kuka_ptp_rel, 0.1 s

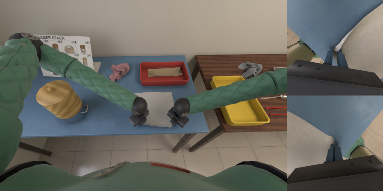R joints 78 49 -125 132 51 -65 -39, 434 -189 13, 0 0 -100, -72 -69 0, 2. L joints 80 26 -125 126 57 -66 -26, 440 25 13, 0 0 -100, 69 -72 0, 15. Torso joints 806. Base. Head 0 55. Camera 134 -2 754, 57 0 -82, 0 -100 0

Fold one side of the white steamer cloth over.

L: PTP_REL {A1 0.01, A2 -0.07, A3 0.05, A4 -0.09, A5 0.08, A6 0.00, A7 -0.04}
L: GRIP(9.7)
